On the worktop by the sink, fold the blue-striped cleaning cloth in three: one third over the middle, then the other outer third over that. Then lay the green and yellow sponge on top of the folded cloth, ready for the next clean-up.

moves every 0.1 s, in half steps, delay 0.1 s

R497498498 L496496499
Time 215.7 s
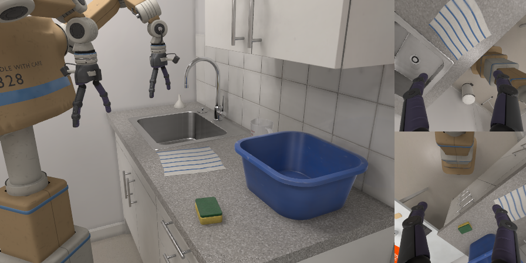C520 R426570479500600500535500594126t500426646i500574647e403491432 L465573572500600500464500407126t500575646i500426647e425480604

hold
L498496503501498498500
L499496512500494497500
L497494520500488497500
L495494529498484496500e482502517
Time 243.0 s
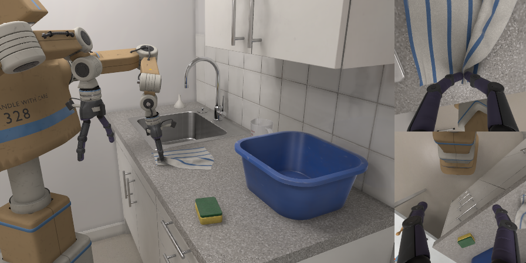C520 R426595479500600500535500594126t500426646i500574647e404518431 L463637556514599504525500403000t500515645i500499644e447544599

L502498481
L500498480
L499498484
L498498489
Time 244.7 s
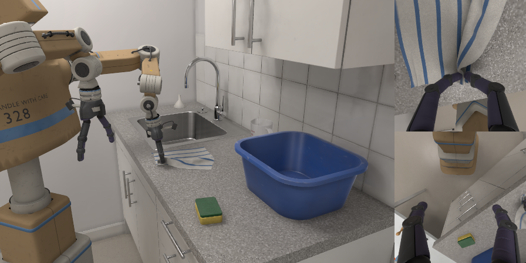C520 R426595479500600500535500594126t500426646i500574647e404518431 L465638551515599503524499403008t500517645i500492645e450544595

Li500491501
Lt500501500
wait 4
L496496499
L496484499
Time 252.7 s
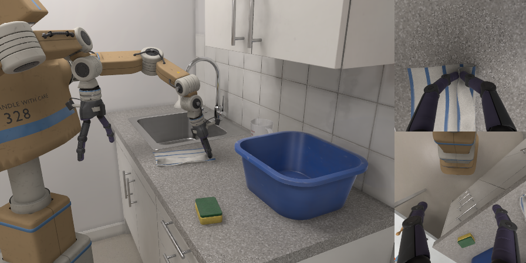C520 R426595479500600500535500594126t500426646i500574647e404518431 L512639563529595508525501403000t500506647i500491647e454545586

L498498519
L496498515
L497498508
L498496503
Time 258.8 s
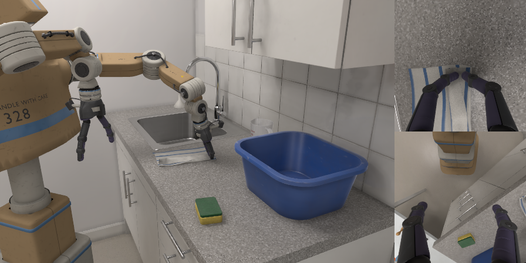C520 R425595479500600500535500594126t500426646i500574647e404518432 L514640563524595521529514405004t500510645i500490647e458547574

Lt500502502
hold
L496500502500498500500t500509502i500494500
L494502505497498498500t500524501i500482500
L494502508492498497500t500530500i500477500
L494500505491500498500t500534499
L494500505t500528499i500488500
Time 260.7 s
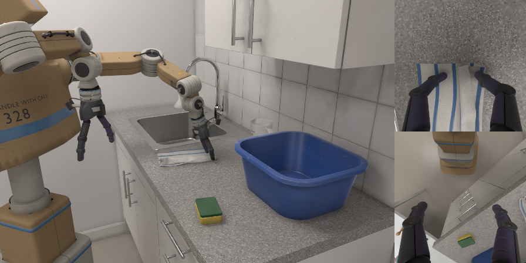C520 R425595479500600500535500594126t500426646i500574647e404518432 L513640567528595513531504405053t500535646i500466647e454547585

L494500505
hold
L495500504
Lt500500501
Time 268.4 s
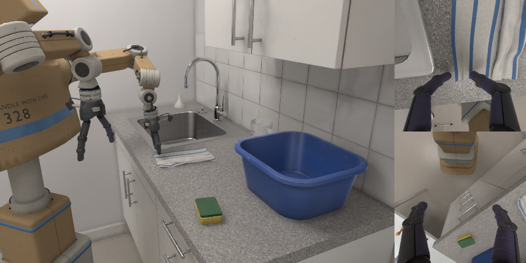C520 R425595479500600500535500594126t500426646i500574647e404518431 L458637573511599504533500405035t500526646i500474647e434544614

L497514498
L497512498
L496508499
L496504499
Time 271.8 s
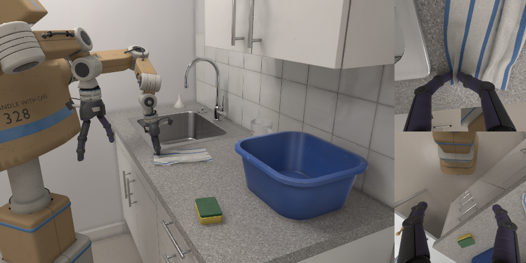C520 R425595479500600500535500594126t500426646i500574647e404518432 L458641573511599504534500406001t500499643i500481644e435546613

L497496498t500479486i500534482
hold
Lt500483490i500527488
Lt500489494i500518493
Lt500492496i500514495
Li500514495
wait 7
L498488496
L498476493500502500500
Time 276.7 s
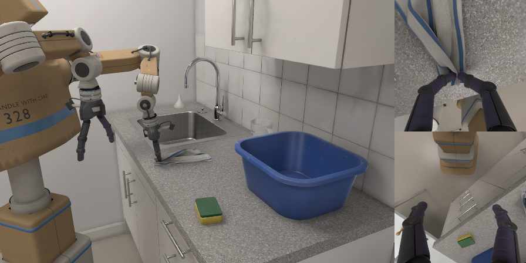C520 R426595479500600500535500594126t500426646i500574647e404518431 L462637550515599502515500401005t500507645i500485645e450543595

Lt500510500i500494501
hold
hold
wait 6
L498488499e501488496
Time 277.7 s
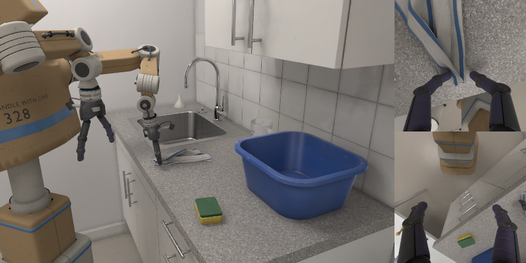C520 R426595479500600500535500594126t500426646i500574647e404518431 L462637550515599502515500401036t500527646i500474647e450543595

L498474499
L502458504500498500500
L510446513502492501500
L531454529503484500500
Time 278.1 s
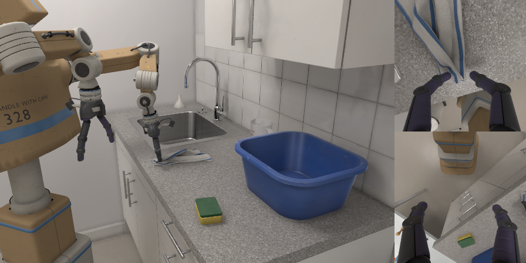C520 R426595479500600500535500594126t500426646i500574647e404518432 L463633550515599502515500401036t500527646i500474647e449540595

L553472546504474495500
L566488558503468492500
L568494562503464492500
L565496560505466494500
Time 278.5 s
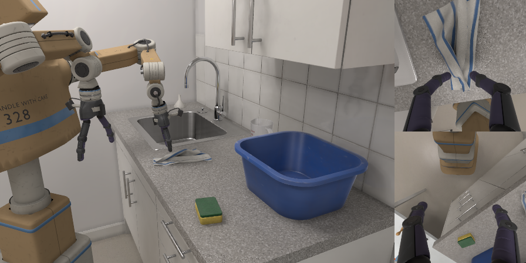C520 R426595479500600500535500594126t500426646i500574647e404518432 L475627561517598507534501406036t500527646i500474647e445538601

L565496560505466494500
L565500560503468492500
L566506558503470492500e507502490
L555516550502478494500
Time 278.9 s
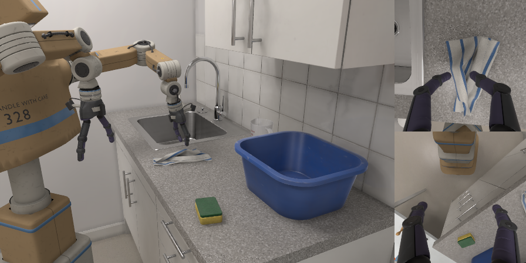C520 R426595479500600500535500594126t500426646i500574647e404518431 L488627572518598512554501416036t500527646i500474647e445539602

L545524537502486494500
L527526523
L516520515
L505510506
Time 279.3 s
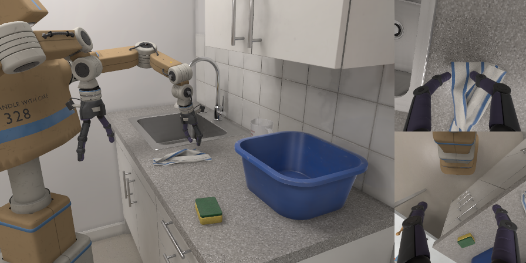C520 R426595479500600500535500594126t500426646i500574647e404518431 L498632581518597516563500423036t500527646i500474647e446541600

hold
L497498498
hold
hold
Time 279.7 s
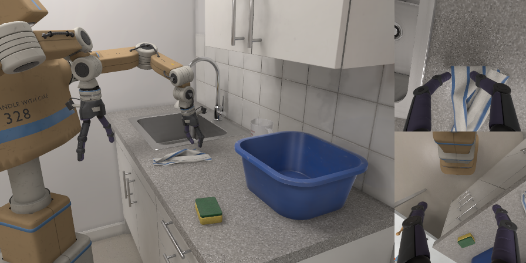C520 R425595479500600500535500594126t500426646i500574647e404518431 L499634582519597516563500422036t500527646i500474647e447542600

L494504498
L488516499
L490524500
L493524500
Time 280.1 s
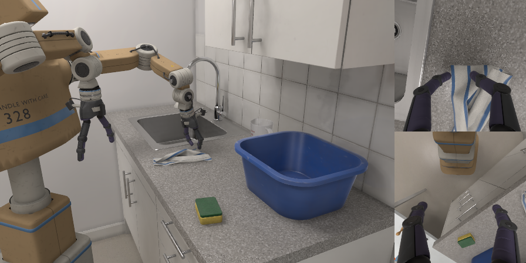C520 R426595479500600500535500594126t500426646i500574647e404518431 L498636582519597516563500422036t500527646i500474647e447543600

L496520499
L497514498
L497510498
hold
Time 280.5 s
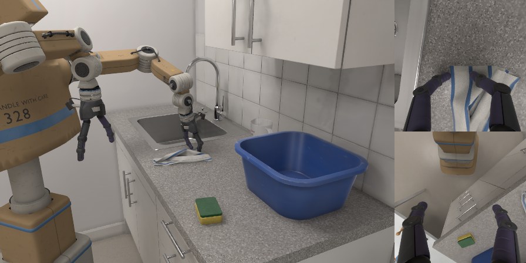C520 R425595479500600500535500594126t500426646i500574647e404518431 L498640582519597516563500422036t500526646i500474646e447545599

R498498499
L496504499
hold
Lt500498500i500504500
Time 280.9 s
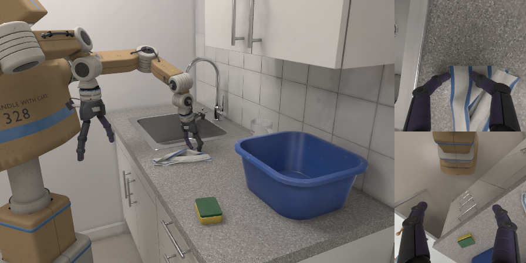C520 R426595479500600500535500594126t500426646i500574647e404518432 L498640582519597516563500422036t500526646i500473646e447545599

Lt500494499i500509498
hold
hold
Lt500500501i500498501
Lt500496500i500502500
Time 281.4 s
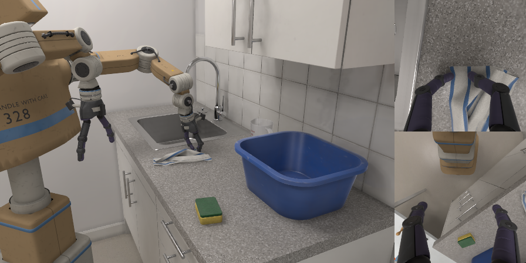C520 R426595479500600500535500594126t500426646i500574647e404518432 L498641582520597515563499422025t500522645i500481645e447545599

Lt500487496i500515495
Lt500476491i500531486
Lt500473488i500534481
Lt500481492i500525487
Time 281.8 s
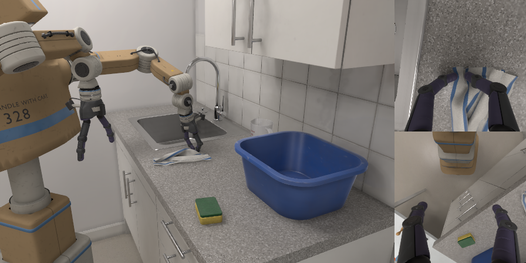C520 R426595479500600500535500594126t500426646i500574647e404518432 L498641582520597515563500422002t500511642i500492641e447545599

Lt500490496i500513495
Lt500495500i500506500
Lt500493498i500508498
Lt500489496i500513494
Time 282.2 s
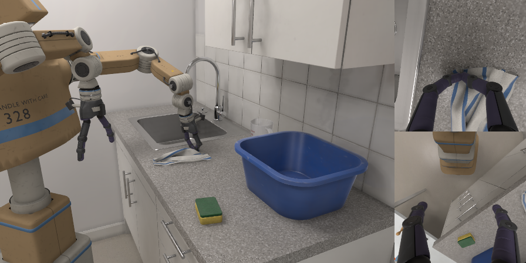C520 R426595479500600500535500594126t500426646i500574647e404518431 L497641582519597516563500422000t500508642i500497641e447545599

L498496499t500486493i500519490
L498492499t500483491i500522487
L500488497t500480489i500526484
L498480496t500485493i500518491
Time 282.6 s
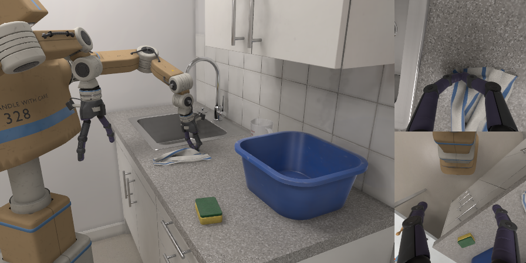C520 R426595479500600500535500594126t500426646i500574647e404518431 L498640582519597516563500422000t500507643i500497641e447545599

L499472494t500491497i500510496
L498474496t500492497i500509497
L499480494i500510496
L500488497t500488494i500515493
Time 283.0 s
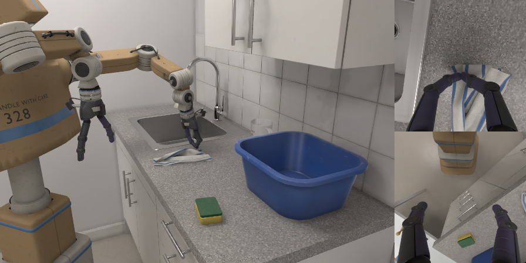C520 R426595479500600500535500594126t500426646i500574647e404518431 L498636581519597516563500422000t500507644i500496643e447543599

Lt500499502i500498504
L496496499500498500500
L496496499t500498501i500499503
L496496499500500500500t500495498i500505498
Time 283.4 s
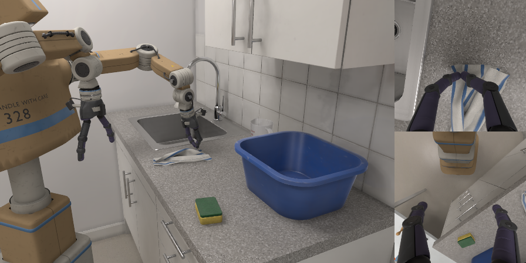C520 R426595479500600500535500594126t500426646i500574647e404518431 L498636581519597516564500423000t500508647i500494646e447543599

Lt500484492i500522488
Lt500477487i500531480
Lt500481489i500526484
Lt500495495i500510493
Lt500514500i500488500
Lt500521500i500477501
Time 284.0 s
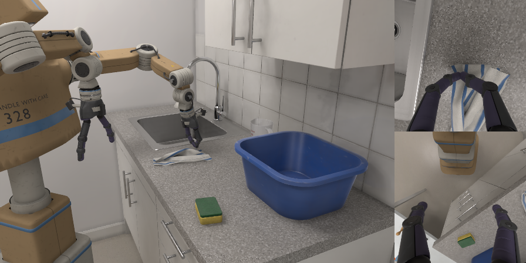C520 R426595479500600500535500594126t500426646i500574647e404518431 L498635581519597516563500423000t500507645i500495645e447543599

Lt500521501i500477502
Lt500513501
Lt500504500
hold
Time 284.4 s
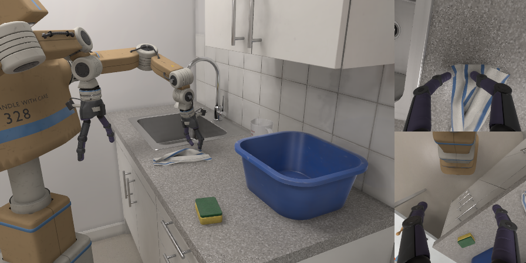C520 R426595479500600500535500594126t500426646i500574647e404518431 L498635581519597516563500423038t500528646i500474646e447543599

L496498499
Li500501500
L496498499
L496498499t500499500
L494498501
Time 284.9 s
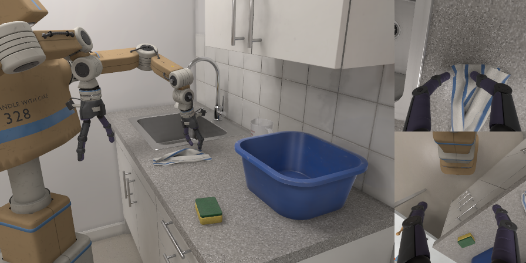C520 R426595479500600500535500594126t500426646i500574647e404518431 L498636581519597516563500423038t500528646i500473646e447543599

L494498501
L496498499
hold
hold
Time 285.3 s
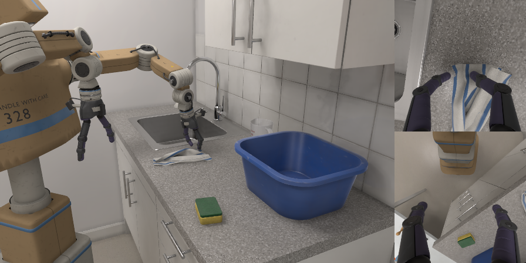C520 R426595479500600500535500594126t500426646i500574647e404518431 L498636582519597516563500423037t500527646i500473646e447543599

hold
L496500499i500502500
L496508499t500494499i500510498
L496514499t500499500i500502500
L498514499t500492498i500511497
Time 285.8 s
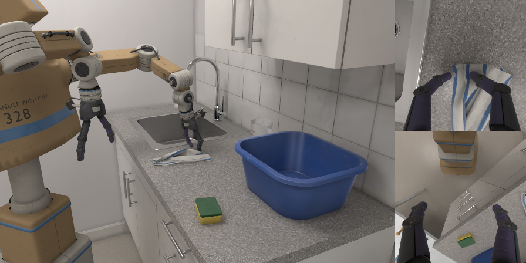C520 R426595479500600500535500594126t500426646i500574647e404518431 L498638582519597516563500423028t500524645i500479645e447544599

L498512499t500501501i500497501
L496508499
L496504499
L497504498t500504501i500496501
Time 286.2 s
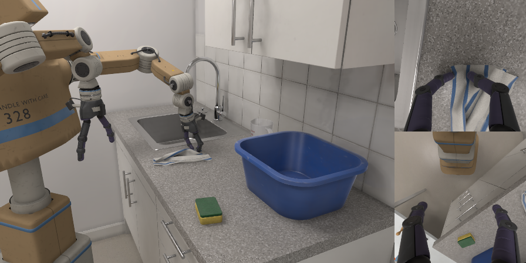C520 R426595479500600500535500594126t500426646i500574647e404518431 L498640582519597516563500423027t500522645i500479646e448545599

Li500496501
L497502500t500505501
Lt500505502i500495502
Lt500506502
Li500494502
Lt500506502
Lt500506502i500494502
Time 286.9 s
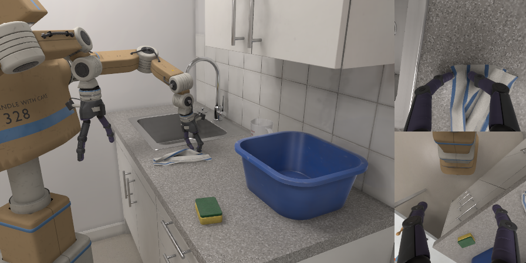C520 R425595479500600500535500594126t500426646i500574647e404518432 L498640582519597515563500423029t500523646i500477646e447545599

Lt500498501i500502501
Lt500497501i500503501
L496502499t500496500i500504500
Lt500495500i500505500
Lt500494500i500506500
L496502502
Lt500494500i500505500
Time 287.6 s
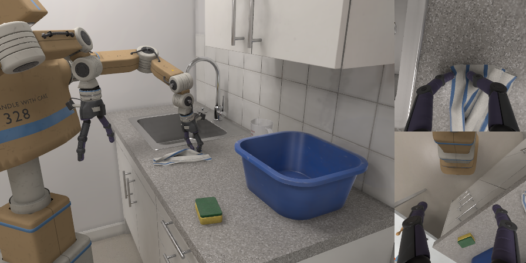C520 R426595479500600500535500594126t500426646i500574647e404518432 L498640581519597515563499423023t500520646i500481647e447545599

L495502504t500494499i500505500
Lt500494499i500505500
Lt500494500i500505500
Lt500495500i500505500
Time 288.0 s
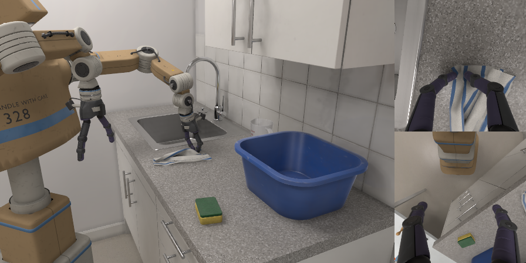C520 R426595479500600500535500594126t500426646i500574647e404518432 L498640581519597515563499423012t500515646i500486647e447545599

Lt500495500i500505500
Lt500494500i500505500
Li500505500
Lt500494500i500505500
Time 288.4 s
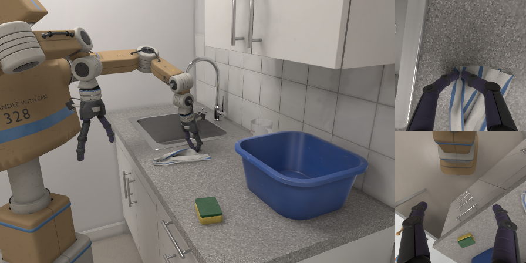C520 R426595479500600500535500594126t500426646i500574647e404518432 L498640581519597515563500423003t500510646i500491647e447545599

Lt500494500i500506500
L493504502t500493499i500507499
L493504502t500494499i500508499
L493504502t500487494i500517492
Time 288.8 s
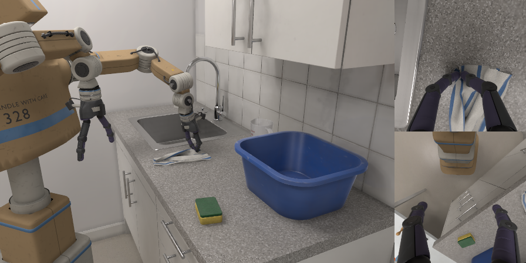C520 R425595479500600500535500594126t500426646i500574647e404518432 L498640581520597515563499423000t500508648i500493648e447545599

Lt500476487i500531481
Lt500467478i500543467
L493502502
Lt500467479
Lt500472482i500540470
hold
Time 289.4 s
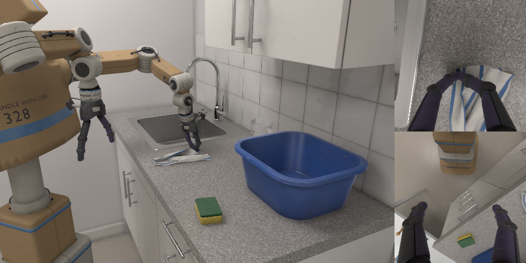C520 R426595479500600500535500594126t500426646i500574647e404518432 L498640581519597515563500423000t500503646i500496647e447545599

hold
L498492499i500540469
L498486499
L500480497t500474484i500539472
L499476494501502498500t500479489i500532480
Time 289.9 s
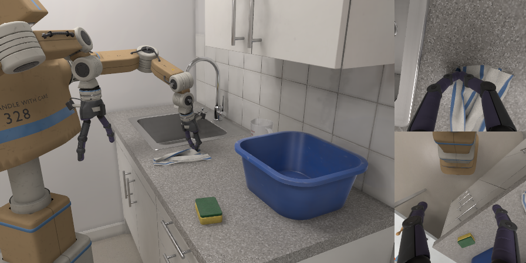C520 R426595479500600500535500594126t500426646i500574647e404518432 L498639581519597516563500423000t500504646i500495648e447545599

L499480494t500485493i500523487
L498484496t500483491i500527484
Lt500480489i500530481
Lt500477486i500534477
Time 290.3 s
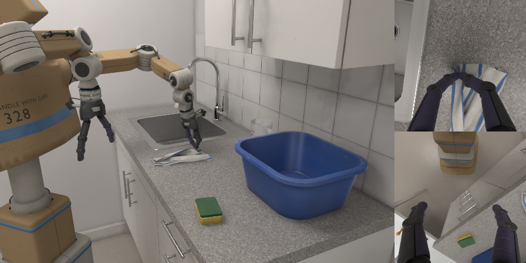C520 R426595479500600500535500594126t500426646i500574647e404518431 L499636581520597516563500422000t500504646i500494648e447543599

Lt500500499i500502499
hold
Lt500501500
Lt500490495i500516491
Lt500490495i500516492
Lt500493497i500511495
Lt500498499i500505498
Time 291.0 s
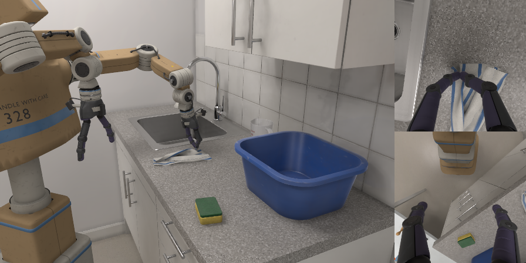C520 R426595479500600500535500594126t500426646i500574647e404518431 L499636581520597516563500422000t500506646i500494648e447543599

Li500504498
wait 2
Lt500497498i500505497
hold
Lt500499499i500503498
Lt500510500i500493500
Lt500522500i500480500
L498496499500498500500t500522500i500475500
Lt500518500i500480500
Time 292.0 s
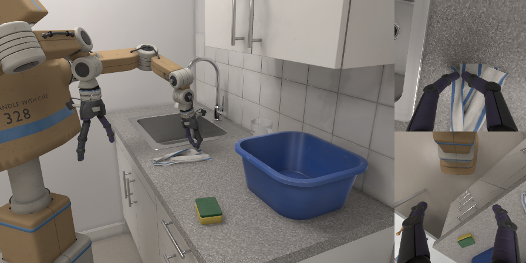C520 R426595479500600500535500594126t500426646i500574647e404518431 L499636581520597516563500422010t500515646i500488647e447543599

Lt500508500
L497498500i500496500
Li500499500
hold
